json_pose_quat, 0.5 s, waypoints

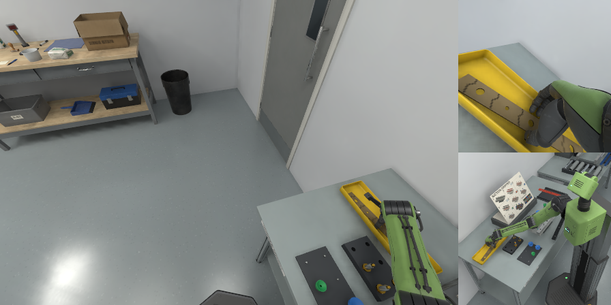R 505 -528 869, -5 -3 -100, 51 -86 0, 34, tips 14 21 124, 24 70 125, 6 72 126, -10 43 55. Base. Camera 127 13 1597, 66 11 -74, 17 -99 0
{"arm": {"position": [0.505, -0.528, 0.869], "rotation": [0.007, 0.964, 0.265, -0.028], "gripper": 0.034, "thumb": [0.014, 0.021, 0.124], "index": [0.024, 0.070, 0.125], "middle": [0.006, 0.072, 0.126], "ring": [-0.010, 0.043, 0.055]}, "base": [0.000, 0.000, 0.000]}

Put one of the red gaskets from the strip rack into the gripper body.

{"arm": {"position": [0.504, -0.527, 0.916], "rotation": [0.002, 0.984, 0.180, -0.009], "gripper": 0.036, "thumb": [0.015, 0.021, 0.124], "index": [0.024, 0.073, 0.125], "middle": [0.006, 0.073, 0.126], "ring": [-0.010, 0.040, 0.062]}}
